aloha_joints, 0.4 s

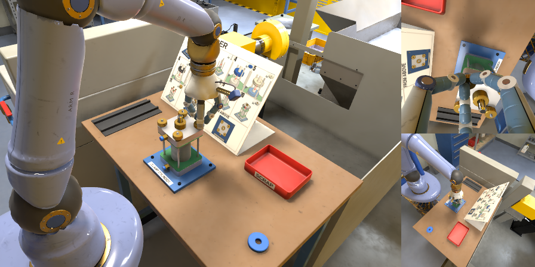R joints 11 12 15 107 -4 61 -153, 466 15 170, 0 0 -100, -93 36 0, 8, tips 0 -13 142, 11 6 143, -10 -1 140. Torso joints 514. Base. Camera 1 -407 646, 57 52 -64, 69 -72 3
[0.196, 0.217, 0.270, 1.865, -0.071, 1.071, -2.671, 0.05, 0.000, -0.013, 0.142, 0.011, 0.006, 0.143, -0.010, -0.001, 0.140, 0.514, 0.000, 0.000, 0.000]

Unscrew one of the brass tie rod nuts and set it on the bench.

[0.195, 0.217, 0.270, 1.865, -0.072, 1.070, -2.670, 0.25, 0.000, -0.024, 0.146, 0.021, 0.012, 0.147, -0.027, 0.014, 0.148, 0.514, 0.000, 0.000, 0.000]
